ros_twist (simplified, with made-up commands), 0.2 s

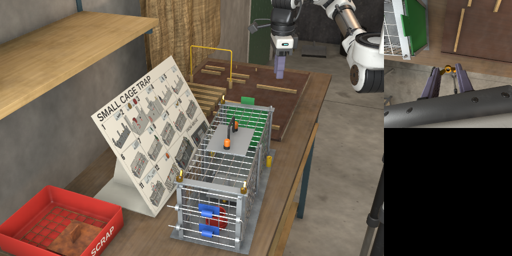R 502 62 229, 0 0 -100, 38 -92 0, 31. Base. Camera 265 1237 732, 35 -78 -51, -92 -40 -2

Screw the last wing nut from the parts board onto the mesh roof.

twist: {linear: {x: -0.017, y: 0.180, z: 0.012}, angular: {x: -0.04, y: -0.01, z: 0.69}}
gripper: {position: 0.000}
cmd_vel: {linear: {x: 0.000, y: 0.000}, angular: {z: 0.00}}
